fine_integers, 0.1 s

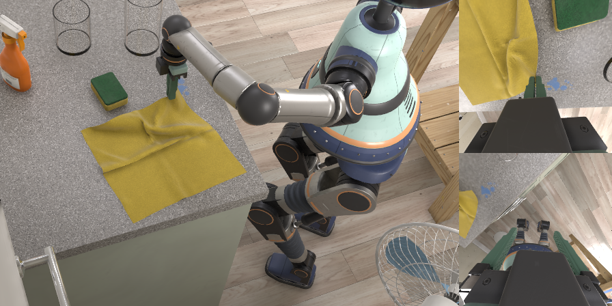R 383 -5 1155, 0 0 -100, 0 -100 0, 80. L 453 302 984, -1 0 -100, 73 -69 -1, 2. Camera 61 1343 2359, 11 -56 -82, -91 -38 14
38325,-529,115500,-31413,22,-11,8000,45272,30222,98416,-28760,-12426,130,189

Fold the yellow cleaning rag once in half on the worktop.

38304,-526,115508,-31409,21,-7,8000,46326,27747,95627,-28170,-13885,41,425
